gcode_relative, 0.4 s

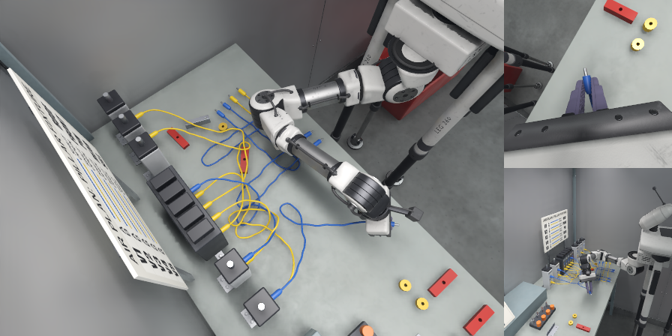R 511 244 996, -33 38 -87, 76 66 0, 13. Base. Camera 885 192 1846, -23 -32 -92, -76 64 -3

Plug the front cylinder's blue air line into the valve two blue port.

G91 G1 X67.9 Y-54.1 Z76.0 A-0.1 B-0.1 C-26.3 S0.5
